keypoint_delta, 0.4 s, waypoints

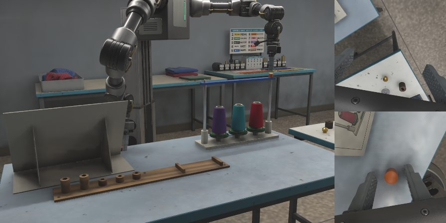R -221 466 1356, -10 99 -14, -83 0 56, 44. L 571 162 1763, 0 100 0, 35 0 94, 110. Camera 485, 0 22 98, 100 2 0

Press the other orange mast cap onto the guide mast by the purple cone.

R500500500467501523533501478 L500500500500500500500500500
